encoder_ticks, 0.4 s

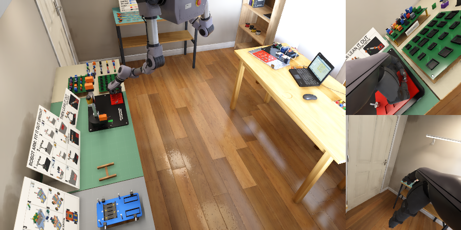R joints -8 14 136 10 -64 29, 473 -277 1246, 43 27 -86, 90 -22 38, 96, tips 15 -12 123, 26 105 124, 5 106 125, -16 106 122, -40 102 103. L joints -18 6 74 -33 -40 76, 292 384 838, -5 -4 -100, -64 -77 6, 9, tips 16 -30 108, 22 -63 110, 5 -43 74, -11 -40 66, -27 -38 59. Torso joints 795. Base. Camera -991 1092 1947, 51 -52 -69, -72 -70 0
1958,2212,3595,2165,1318,2379,96,15,-12,123,26,105,124,5,106,125,-16,106,122,-40,102,103,1844,2118,2889,1669,1592,2913,9,16,-30,108,22,-63,110,5,-43,74,-11,-40,66,-27,-38,59,795,0,0,2048

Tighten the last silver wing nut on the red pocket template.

1958,2212,3595,2164,1319,2379,96,15,-12,123,26,105,124,5,106,125,-16,106,122,-40,102,103,1809,2199,2956,2100,1754,2228,7,16,-31,108,22,-62,110,5,-43,74,-11,-40,66,-27,-38,59,795,0,0,2048
